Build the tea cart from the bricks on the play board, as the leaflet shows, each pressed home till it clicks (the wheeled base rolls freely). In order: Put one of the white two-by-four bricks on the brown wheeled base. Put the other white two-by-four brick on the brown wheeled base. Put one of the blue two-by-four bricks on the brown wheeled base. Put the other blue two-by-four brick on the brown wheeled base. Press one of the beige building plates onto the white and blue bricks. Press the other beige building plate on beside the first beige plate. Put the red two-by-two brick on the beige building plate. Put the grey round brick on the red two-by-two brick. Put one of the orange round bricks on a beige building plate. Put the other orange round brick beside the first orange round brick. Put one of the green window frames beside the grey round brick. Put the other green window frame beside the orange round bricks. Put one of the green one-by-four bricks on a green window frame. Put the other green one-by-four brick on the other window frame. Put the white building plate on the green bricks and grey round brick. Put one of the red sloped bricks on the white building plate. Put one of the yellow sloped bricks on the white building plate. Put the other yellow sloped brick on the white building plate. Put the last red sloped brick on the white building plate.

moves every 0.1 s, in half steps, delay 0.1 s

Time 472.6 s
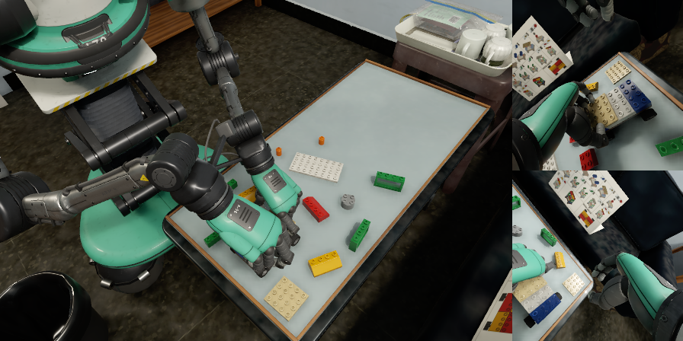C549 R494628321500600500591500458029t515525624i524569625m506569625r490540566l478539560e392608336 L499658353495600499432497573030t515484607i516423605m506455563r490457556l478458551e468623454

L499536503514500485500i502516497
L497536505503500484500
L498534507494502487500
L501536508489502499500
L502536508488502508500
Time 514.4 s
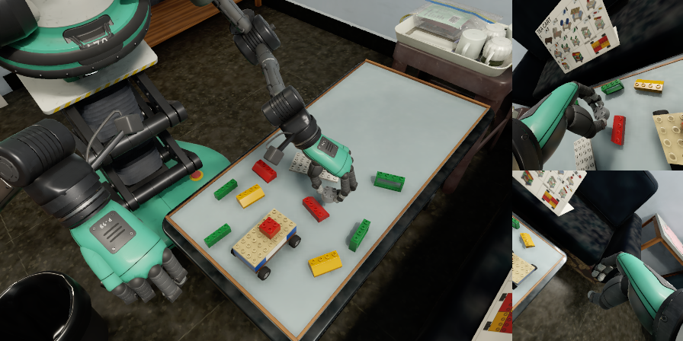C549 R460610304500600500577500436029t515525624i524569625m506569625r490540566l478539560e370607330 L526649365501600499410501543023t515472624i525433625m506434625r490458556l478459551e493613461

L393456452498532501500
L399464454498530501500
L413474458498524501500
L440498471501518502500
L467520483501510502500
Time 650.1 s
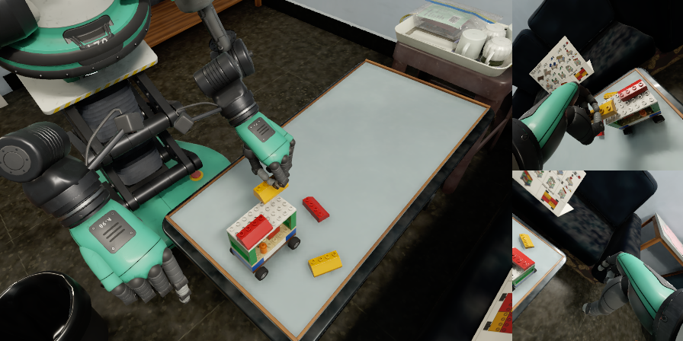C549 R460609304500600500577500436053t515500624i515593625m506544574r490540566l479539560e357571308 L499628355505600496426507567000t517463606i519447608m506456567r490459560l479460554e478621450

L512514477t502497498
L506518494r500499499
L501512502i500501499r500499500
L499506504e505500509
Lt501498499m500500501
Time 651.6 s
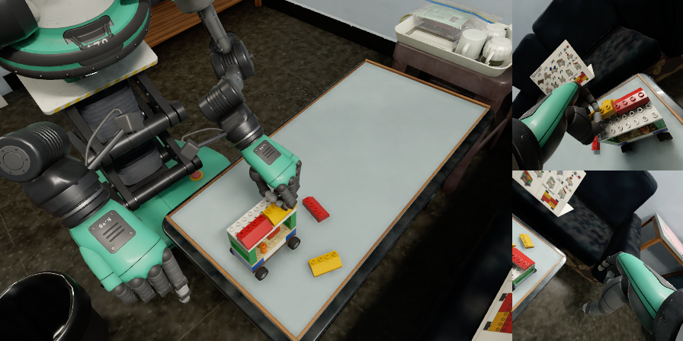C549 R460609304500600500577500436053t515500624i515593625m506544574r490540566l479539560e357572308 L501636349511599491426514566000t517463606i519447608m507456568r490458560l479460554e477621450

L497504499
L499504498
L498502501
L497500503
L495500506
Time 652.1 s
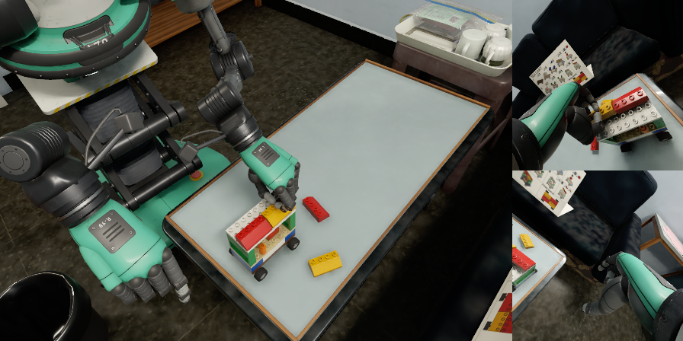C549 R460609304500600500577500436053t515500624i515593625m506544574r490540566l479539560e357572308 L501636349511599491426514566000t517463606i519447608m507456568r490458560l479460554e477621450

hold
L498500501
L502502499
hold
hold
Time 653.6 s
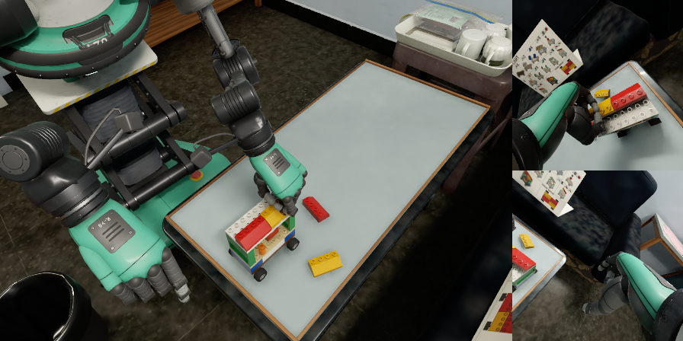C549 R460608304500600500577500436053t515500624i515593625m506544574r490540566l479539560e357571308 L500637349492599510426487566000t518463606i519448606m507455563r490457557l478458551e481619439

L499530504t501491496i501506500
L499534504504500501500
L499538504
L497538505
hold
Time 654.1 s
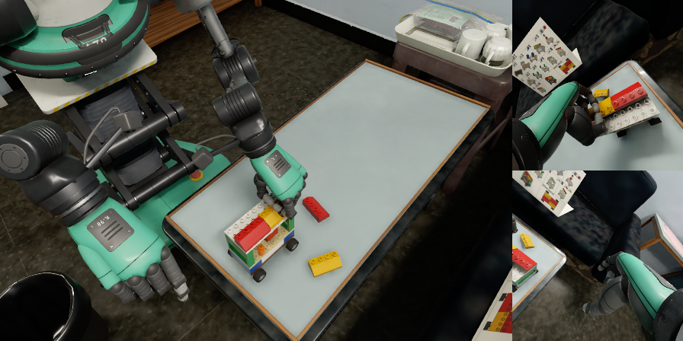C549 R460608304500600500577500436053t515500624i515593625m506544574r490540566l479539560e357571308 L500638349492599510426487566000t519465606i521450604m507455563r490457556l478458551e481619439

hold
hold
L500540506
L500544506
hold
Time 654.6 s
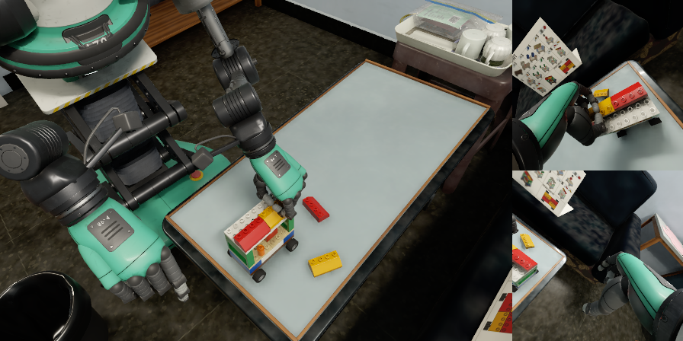C549 R460608304500600500577500436053t515500624i515593625m506544574r490540566l479539560e357572308 L500638349492599510426487566000t519465606i521450604m507455563r490457556l478458551e480620439

hold
hold
L500524506t501485494i501509498m500500501r500500501
L501508504t501486494i501509497
L499504503t500495498i500503499m500501500r499500500
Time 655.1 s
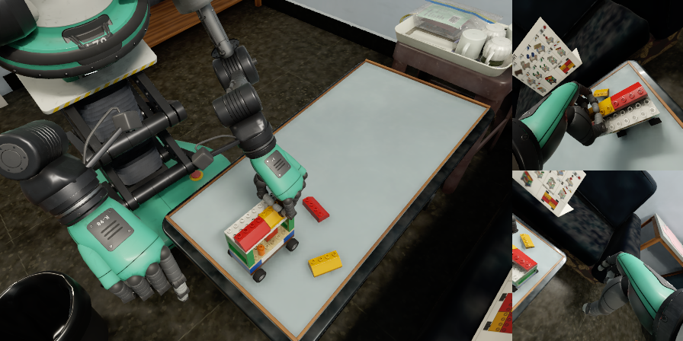C549 R460608304500600500577500436053t515500624i515593625m506544574r490540566l479539560e357572308 L500638349492599510426487566000t518465606i520450604m507455563r490457556l478458551e481620439

L499502503t501501499i501499499m500500499r500500499
L499500503503500503500i501498499
L498496501506500506500t499496499i499499503m500501511r500502510l501503508
L496494499509502510500t500489496i500505500m500501509r500502507l501502506e511490482
L496496499510500512500t501484493i501510496m500500504r500501503l501501503
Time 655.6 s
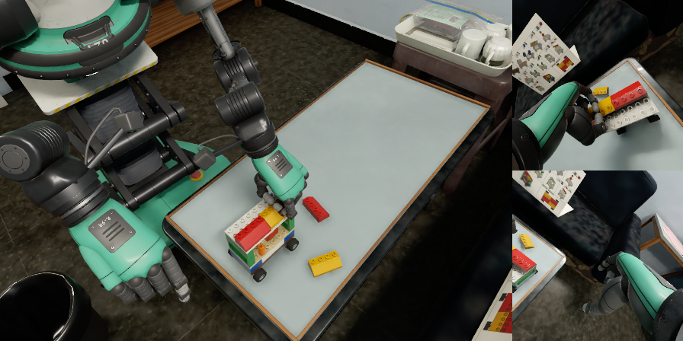C549 R460608304500600500577500436053t515500624i515593625m506544574r490540566l479539560e357572308 L500638349489598514427482566000t519465605i520449604m507456565r490458558l478459553e481619437

L496496501507500510500t501489494i502508495m500500497r500500497l501499498e517490486
L496494501506500506500t501489494i502509495e521490493
L498502501503500503500t501488494i502510494m500500497r500500497l500500498
L498510501t501488493i502511494m500500497l500500498
L498516501t502487492i503512492m500500497r500499498l500500498
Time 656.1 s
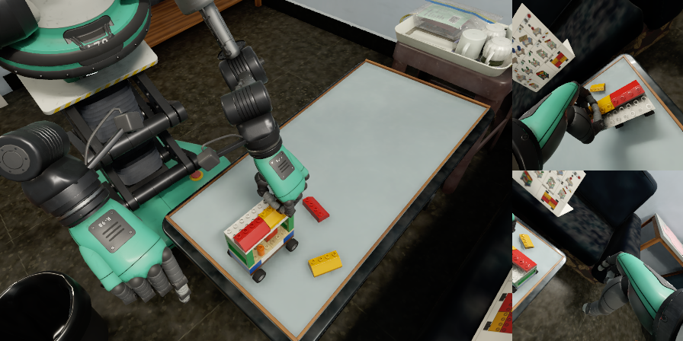C549 R460608304500600500577500436053t515500624i515593625m506544574r490540566l479539560e357571308 L499636350482596520428473564000t518460605i520450606m507456568r490459560l479460555e485617434

L500522500t502486492m500499498r500499498l500499498
L501526502t502485491i503513492l500499499
L499532504r500499499
L499534504t502484491i503513492
L499538504t502483491i503513492
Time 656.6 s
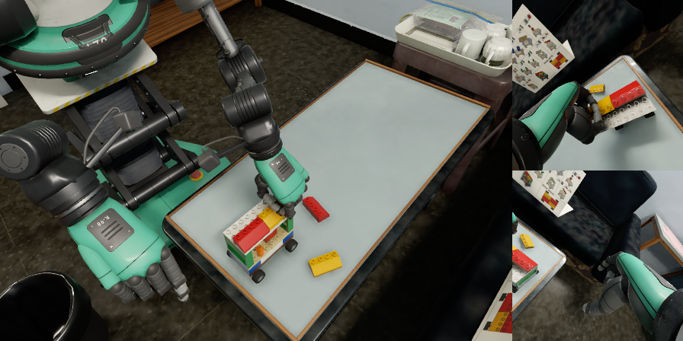C549 R460608304500600500577500436053t515500624i515593625m506544574r490540566l479539560e357571308 L499637349482597518428474565000t518461604i520451605m507455565r490458557l478459552e484617434

Lt502482491m500500499
Li503514492
Lt502481491r499499499l500499499
Lt502480491
Lt502480490i503515491
L498540507m500500499
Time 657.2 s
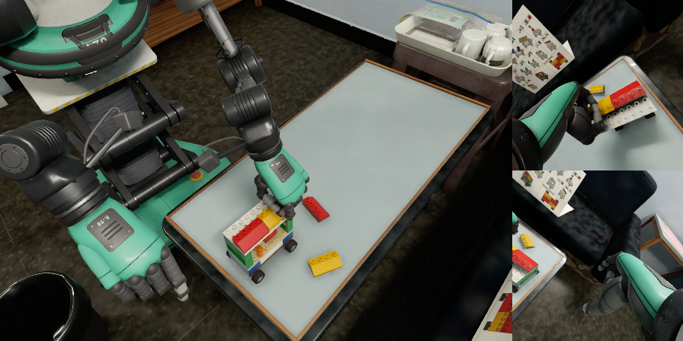C549 R460608304500600500577500436053t515500624i515593625m506544574r490540566l479539560e357572308 L499638349482597518428475565000t519462603i520451604m507455564r490457556l478458551e484617435

L499542509
L499544509
Lr500500499
hold
hold
L498546507
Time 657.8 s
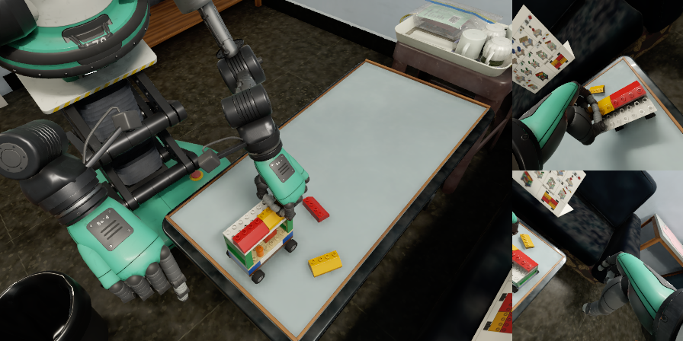C549 R459608304500600500577500436053t515500624i515593625m506544574r490540566l479539560e357572308 L499638349482597517428475565000t519462603i520451604m507455563r490457556l478458551e484617435

L498548507
Lt502479491i503514492
hold
hold
L499526511t501481493i502512494m500500501r500500501
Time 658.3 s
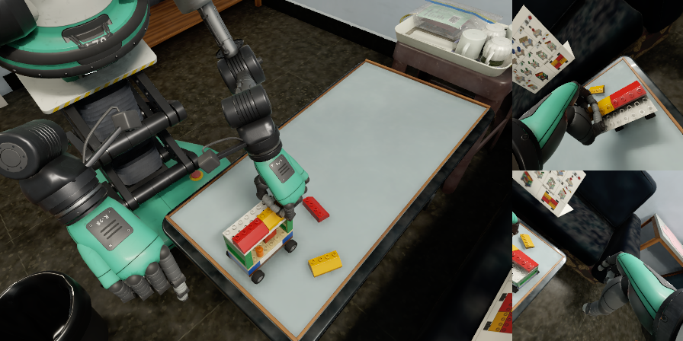C549 R459608304500600500577500436053t515500624i515593625m506544574r490540566l479539560e357572308 L499638348483597517428476565000t519462602i520451603m507455563r490457556l478458551e484617435

L499506511t500489498i500504499m499501505r500501504l501502503
L499500509t499500502i499494503m499501510r500502508l501502506
L495496506t499505502i498491503r500501506l501502507
L497496503
Li499494502m500500502r500500502l500501503
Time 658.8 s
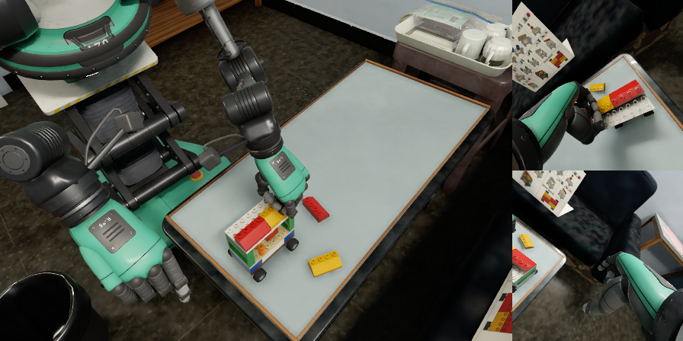C549 R460608304500600500577500436053t515500624i515593625m506544574r490540566l479539560e357572308 L499637350481596520429473565000t517463605i519445607m506457572r490459563l479460557e485618434

Lt500501501m500500502r500500502
hold
Lr500500501
Lr500501501
hold
L500504500
hold
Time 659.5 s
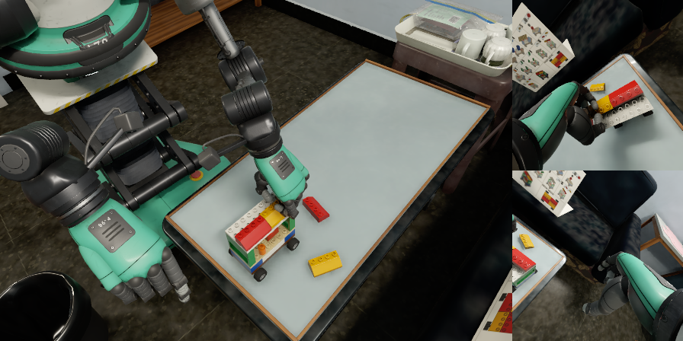C549 R460608304500600500577500436053t515500624i515593625m506544574r490540566l479539560e357571308 L499636350482596520429473565002t517465607i518441608m506456574r490460566l478461560e484617434

hold
hold
L498492501
L498482501
L499472498
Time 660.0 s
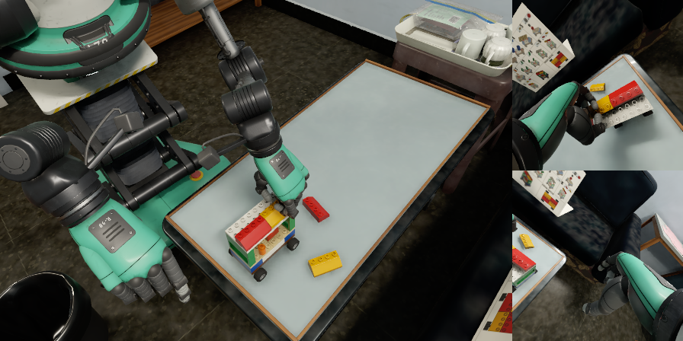C549 R460608304500600500577500436053t515500624i515593625m506544574r490540566l479539560e357571308 L499635350482596520429473565002t517465607i518441608m506456574r490460566l478461560e484617434

L500468500
L500478500
hold
hold
hold
L503514501506500506500t500498500i500503500e516492499
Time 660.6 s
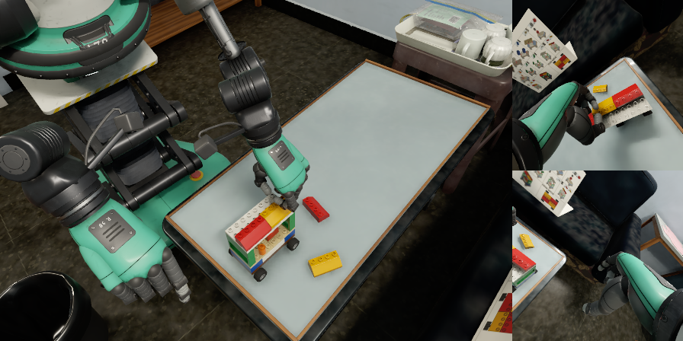C549 R460608304500600500577500436053t515500624i515593625m506544574r490540566l479539560e357571308 L499630350482596520429473565002t517465607i518441608m506456574r490460566l478461560e485616431

L506526500511500509500t500496500i500505500e527486498
L506530500509500508500e517492501
L504526501t500497500i501505500
L501522502i501505500
L501518502t500497500
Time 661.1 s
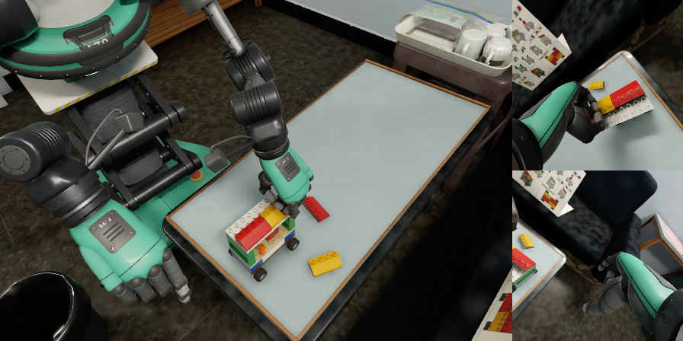C549 R460609304500600500577500436053t515500624i515593625m506544574r490540566l479539560e357572308 L499636350477594525430466563000t517461607i519445608m506457574r490460566l478461560e489615432

L501520502t500496500i500502500
L501526502
L501532502t500496500
L501536502t501497500
L499540503i499499501
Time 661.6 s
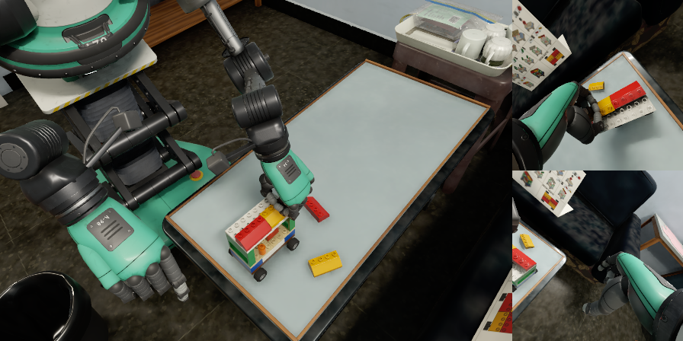C549 R460608304500600500577500436053t515500624i515593625m506544574r490540566l479539560e357571308 L500637349477594524430467563000t517462606i520449607m506457574r490460566l478461560e489615432

L499540503t500497501
Lt501498500i500500501
L497536505t501491497i501508497m500500497r500500498l501499498
Lt503484494i503513493r500500497
Lt503483493i503515492m500500497l501500497
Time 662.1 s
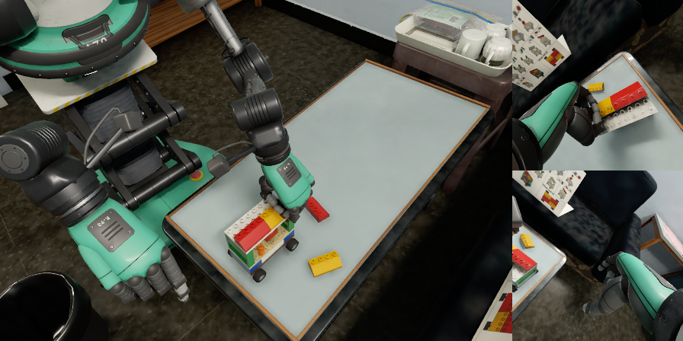C549 R460608304500600500577500436053t515500624i515593625m506544574r490540566l479539560e357572308 L500638349477595523430468563000t518463602i520450604m506456574r490460565l479461559e488615432

Lm500500497r500500497l501500497
Lm500500497r500500497
Lm500500497l500500498
L498530507t503484494i503513492r500500498l500500498
L498516507t502489497i501507496m500500501r500500501l501500500
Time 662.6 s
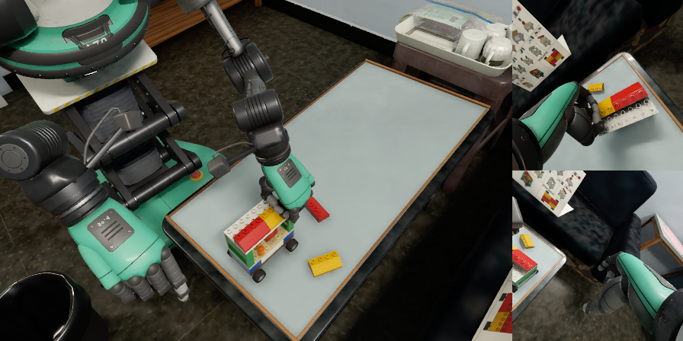C549 R460608304500600500577500436053t515500624i515593625m506544574r490540566l479539560e357572308 L500638348477595523430468564000t517462602i520451604m506456569r490460561l479460555e488615432

L498502507t501497502i499497502m500500502r500499503l500500503
L497496505t500503504i498490503m500499504r500500504
L497488503t500504504i498490503m500500505r500501503
L497474503r500500502l500500502
L499460503m500500502r500500502
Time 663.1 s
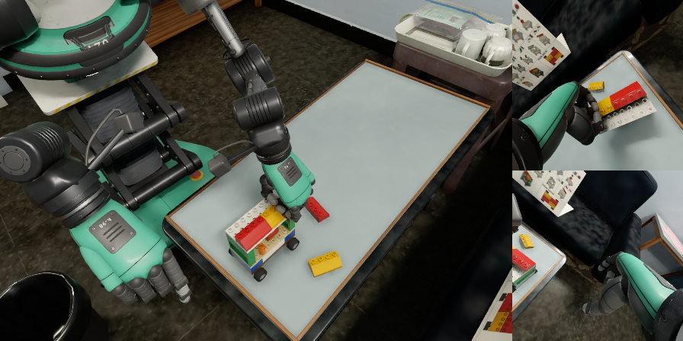C549 R460608304500600500577500436053t515500624i515593625m506544574r490540566l479539560e357572308 L500637349477594525430466563000t517463605i519443607m506456572r490460564l479461557e489615431

L501452502m500500501l500500502
L500452500
L500470500
hold
hold
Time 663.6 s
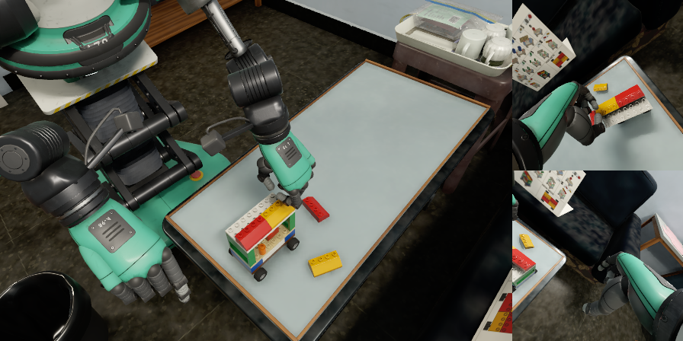C549 R460608304500600500577500436053t515500624i515593625m506544574r490540566l479539560e357571308 L500626349477594525430466563002t517465606i518441608m506456574r490460566l478461560e490613428

hold
Li500500501
Lt501504505i499495507
Lt501518515i497480516
Lt499534518i496463516
Lt499537512i498462508
Lt498528503i500477500
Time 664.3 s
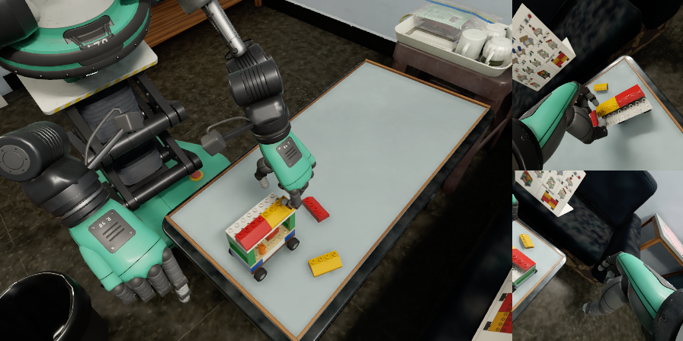C549 R460608304500600500577500436053t515500624i515593625m506544574r490540566l479539560e357571308 L500626349477594525430466563029t518482621i515420625m506456574r490460566l478461560e490612428

Lt498516498i501490498
hold
hold
L507500496497490497500t500496501i500503501
L516500491494478494500t500493501i500508501
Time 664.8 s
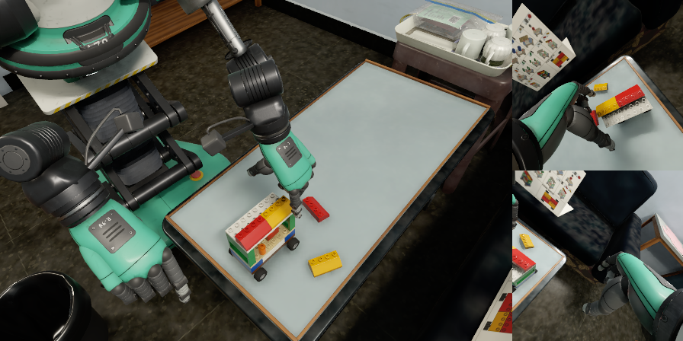C549 R460608304500600500577500436053t515500624i515593625m506544574r490540566l479539560e357571308 L500626349477594525430466563070t515512623i515396624m506456574r490460566l478461560e490613428

L525502486493466492500t500491501i500505501e505496494
L532504481492456488500i500503500e517488493
L539504477491448486500t500495500i500498499e511488488
L543504476491444484500i500497498e502490479
L543504476492442482500i500496498e510482472
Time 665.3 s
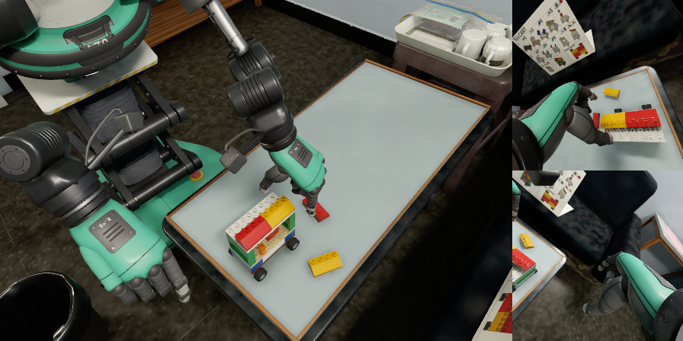C549 R460608304500600500577500436053t515500624i515593625m506544574r490540566l479539560e357571308 L507627345479597511410476537055t515502624i515407627m506456574r490460566l478461560e492611426

L540506475496442480500e507480464
L542514474498440480500e494482456
L540528475500442479500t500491501i499500500m500500499r500499499l500500499
L535558478501452483500t499500500i500493498m499500500r500499500l501500500
L527586485500464487500i500495498m499500500
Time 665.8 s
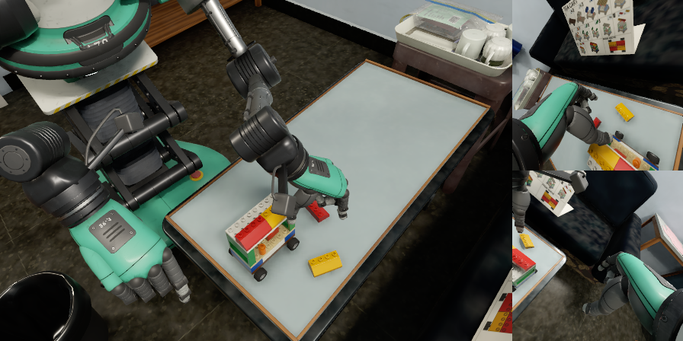C549 R460609304500600500577500436053t515500624i515593625m506544574r490540566l479539560e357572308 L520631337494600500401494484052t515499625i515407627m506456574r490460566l478461559e491606415

L515592495500480494500i500496498m500500501r500500501
L504582501t500502500m501500500
L498562501499500498500
L497540499i500496498
L497520499t500495500i500497499
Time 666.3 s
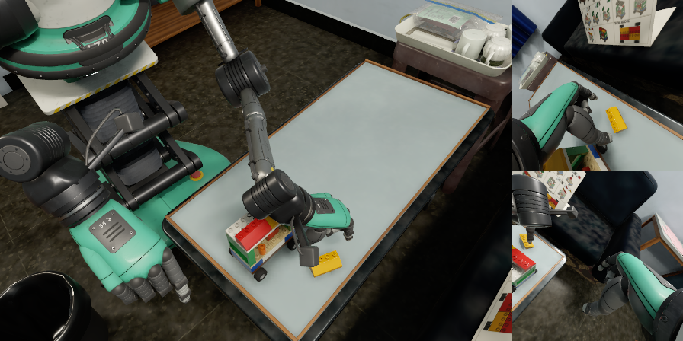C549 R460609304500600500577500436053t515500624i515593625m506544574r490540566l479539560e357572308 L524652335500600500405500468053t515500625i515407627m506456574r490460566l479461560e486607412

Lt501479500i501513501m500500497r500500498l500500498
Lt502465497i502529500r500500497l500500497
Lt500506499i500489497m500500501r499500500l500500501
Li499480497r500500502l500500502
Lt499502501i498494498r500500502l500500502
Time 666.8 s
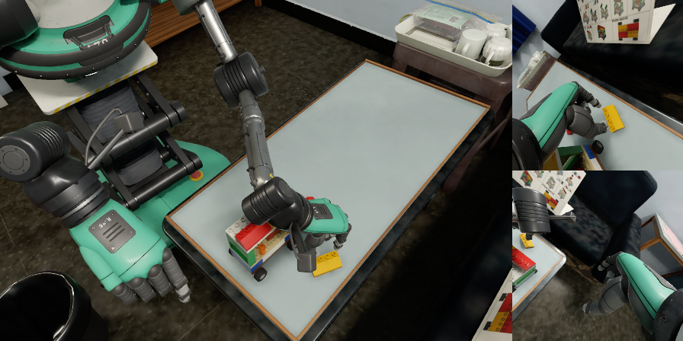C549 R460609304500600500577500436053t515500624i515593625m506544574r490540566l479539560e357572308 L523655335500600500405500468019t516476624i516429629m507456572r490460564l479461558e485608412

L501498502t500487500i499514498
L501496502t500489500i500510499
Lt500504499i500497498
Lt500514500i500488499
Lt500517500i500485499
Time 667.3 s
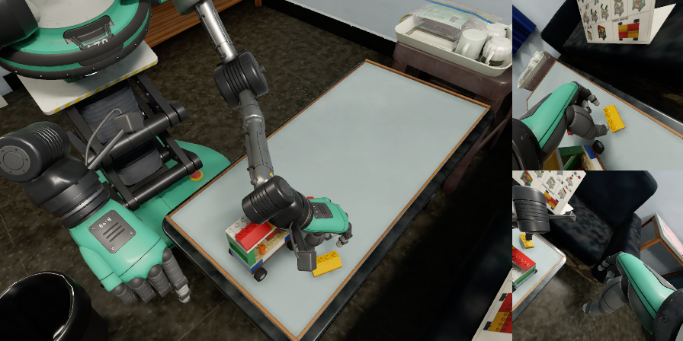C549 R460609304500600500577500436053t515500624i515593625m506544574r490540566l479539560e357572308 L524654335500600500405500468028t515482625i515422627m507456575r490460566l479461560e485608412

Lt500513500i500488499
hold
Lt500504500i500496500
Lt500506500i500495500
hold
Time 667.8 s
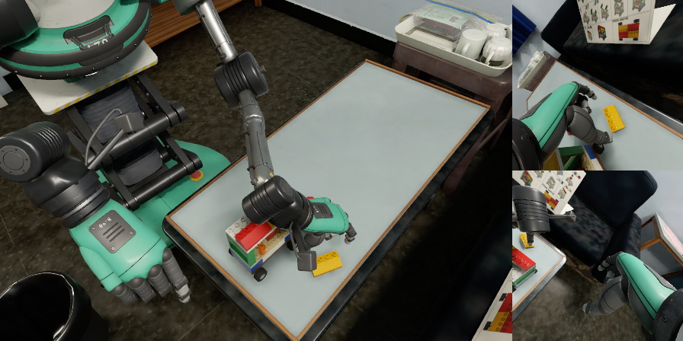C549 R460609304500600500577500436053t515500624i515593625m506544574r490540566l479539560e357572308 L524654335500600500405500468057t515502625i515404625m507456575r490460566l479461560e485608412

hold
Lt500497500i500504500
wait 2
Lt500497500i501504500m500500499
Lt500501500i501500500m499500500
Lt500500499i500499500
hold
Lt500499500
hold
L499506498
L500526494
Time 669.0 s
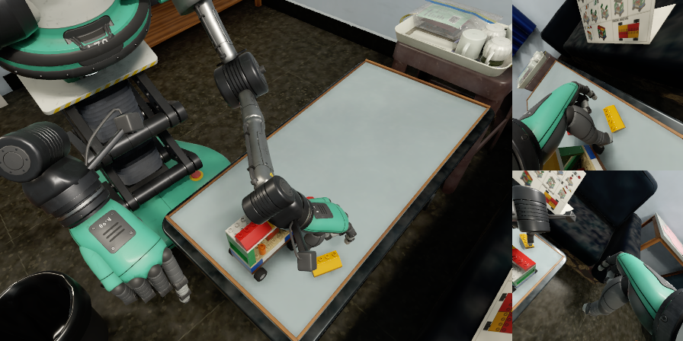C549 R460609304500600500577500436053t515500624i515593625m506544574r490540566l479539560e357572308 L524654335500600500405500468054t515501624i515406625m506456574r490460566l479461560e485608412

L500544494
L500548494
L501540496
L499526498
L498514501t500497500i500504500
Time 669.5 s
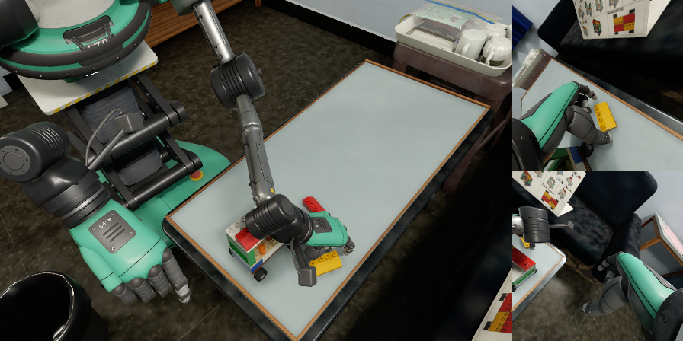C549 R460609304500600500577500436053t515500624i515593625m506544574r490540566l479539560e357572308 L524664334500600500405500468054t515500625i515406625m506456574r490460566l479461560e483607409

Lt500496500i500505500
L500500500t500493500i500508500
Lt499490500i500505500
L500498500t499490500i500507500
Lt500491500
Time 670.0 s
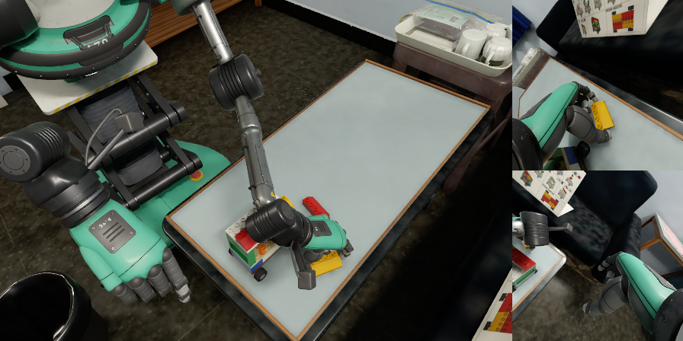C549 R460609304500600500577500436053t515500624i515593625m506544574r490540566l479539560e357572308 L524666334500600500405500468043t515493625i515414625m506456574r490460566l479461560e483607409

L498500501t500501500i500503500
L499498503t501494500i501510500m501500498r500500498l500500498
L499494503t501485499i502518499m501500497r500500497
L500488500t502480498i502520498l501500497
L501480497t501478497i501520497m500500497r500500497e511494501
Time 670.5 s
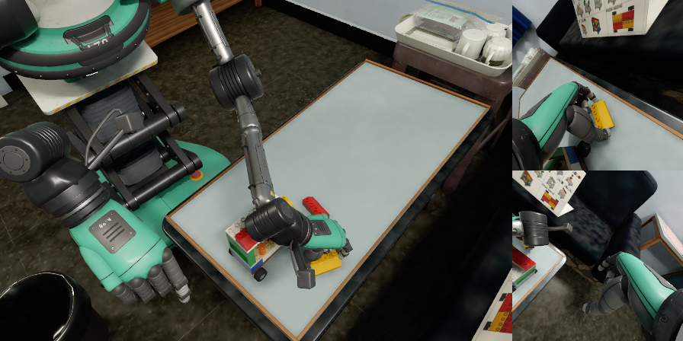C549 R460609304500600500577500436053t515500624i515593625m506544574r490540566l479539560e357572308 L523666334500600500405500468039t515491625i515417626m506456573r490460564l479461558e483608410

L501466497i501520497m500500497r500500497l501499498
L502462499m500500497l500500498
L500476500m500500497r500500497l500500498
hold
Lm500500497r500499497l500499498
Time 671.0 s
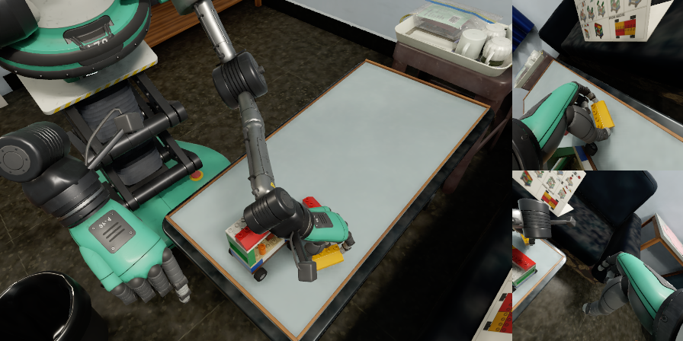C549 R460609304500600500577500436053t515500624i515593625m506544574r490540566l479539560e357572308 L524659334500600500405500468038t515490625i515417625m507456568r490460561l479460555e485607410

hold
L500492500m500500497r500499498l500499498
L499474503
L499450503m500499498r499499498l500499498
L502426499500504500500
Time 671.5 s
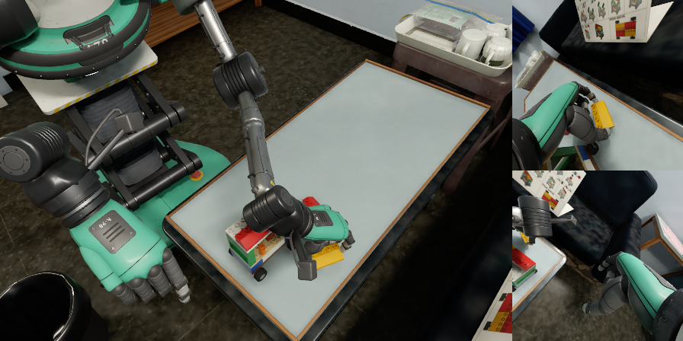C549 R460609304500600500577500436053t515500624i515593625m506544574r490540566l479539560e357572308 L524656333500600500405500468038t515490625i515417625m507456564r490459557l479459552e485607410

L501408496500512500500
L489402493500530500500
L479408492501546502500e531494519
L472432492503558501500e532498528
L472458492502564499500e528502535
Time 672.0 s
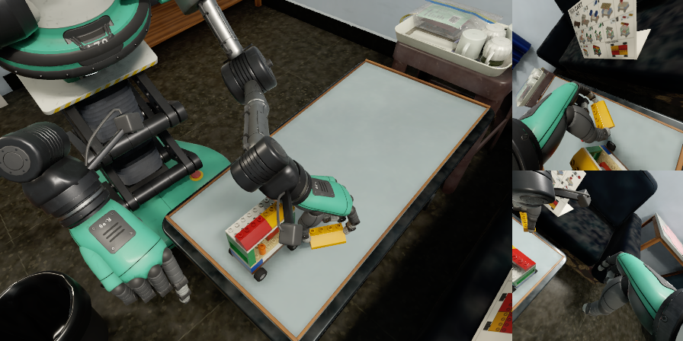C549 R460609304500600500577500436053t515500624i515593625m506544574r490540566l479539560e357572308 L521633332500600500401500488039t515490625i515417625m507455563r490458556l478458551e491605413

L472480492500566500500e523506541
L472490492498564501500e523506541
L472496492501564502500
L470496493501566502500
L470496497498566501500
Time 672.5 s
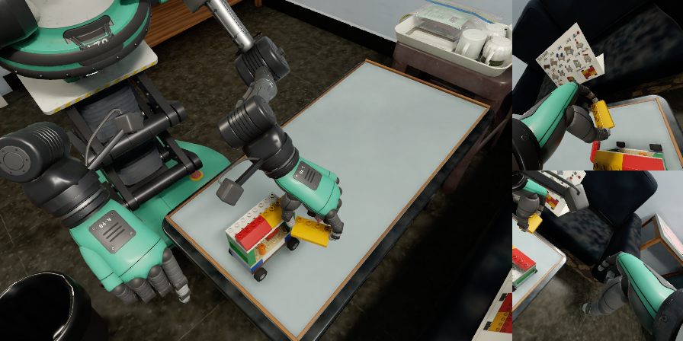C549 R460609304500600500577500436053t515500624i515593625m506544574r490540566l479539560e357572308 L514627330500600501412500547039t515490625i515417625m507455563r490458556l478458551e497606423

L469498501498564501500
L470498505499564503500
L469498508501566502500
L466498511498566501500e525486534
L464496513499564503500
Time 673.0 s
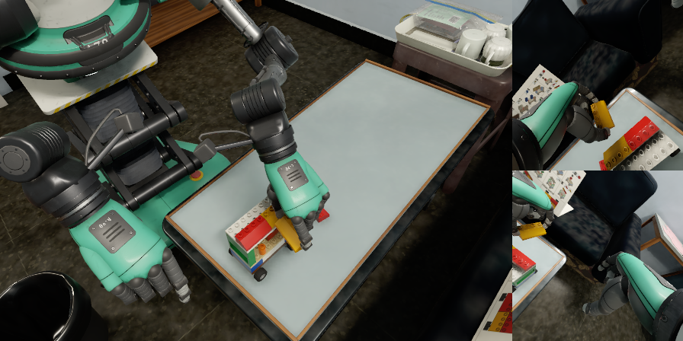C549 R460609304500600500577500436053t515500624i515593625m506544574r490540566l479539560e357572308 L505626330501600501455500589039t515490625i515417625m507455563r490458556l478458551e503605432

L464496518501564502500
L462498520501564502500
L460498521499566503500
L461498523499566503500
L459500523501564502500
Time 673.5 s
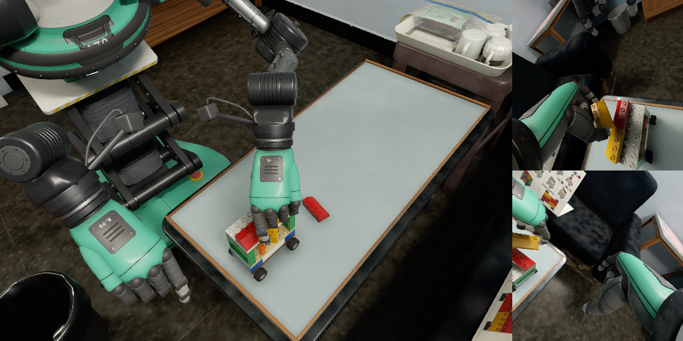C549 R460609304500600500577500436053t515500624i515593625m506544574r490540566l479539560e357571308 L495626335501600500515500599039t515490625i515417625m507455563r490458556l478458551e508602439

L460502525501562502500
L463500522501558502500
L471500520501548502500
L477504514501536502500
L482508510503526501500
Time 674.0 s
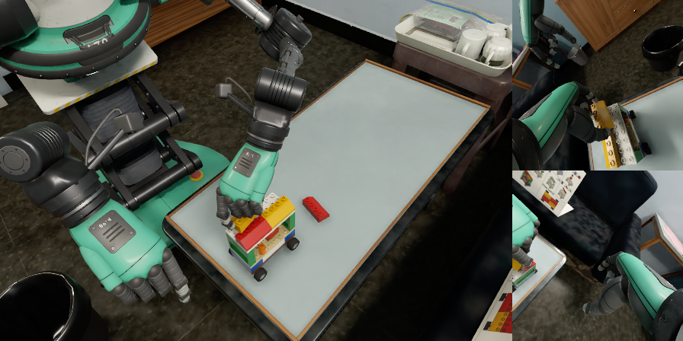C549 R460609304500600500577500436053t515500624i515593625m506544574r490540566l479539560e357571308 L485626341501600499564500577039t515490625i515417625m507455563r490458556l478458551e510600438

L489508504502514499500
L496508501500506500500
hold
hold
hold
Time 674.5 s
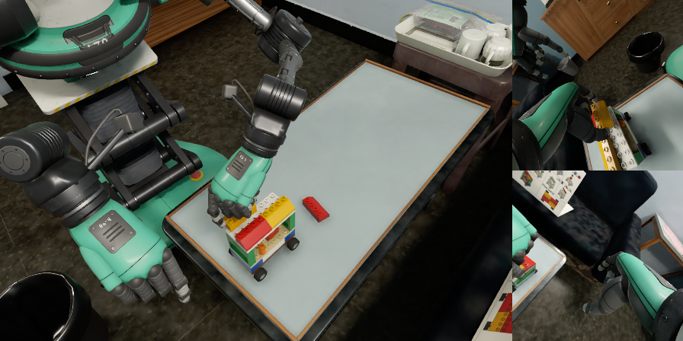C549 R460609304500600500577500436053t515500624i515593625m506544574r490540566l479539560e357571308 L482628342500600499574500568039t515490625i515417625m507455563r490458556l478458551e510600437

L503512501
L503526503
L503528503
L503522501
L500514500
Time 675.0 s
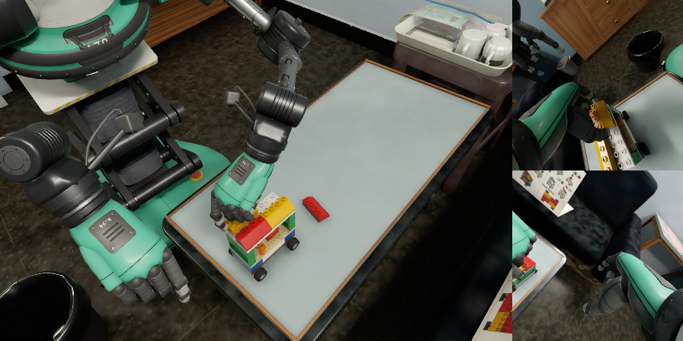C549 R460609304500600500577500436053t515500624i515593625m506544574r490540566l479539560e357571308 L483632343500600500574500568039t515490625i515417625m507455563r490458556l478458551e509601438

L500506500
L500502500
L500504500
L501502497
hold
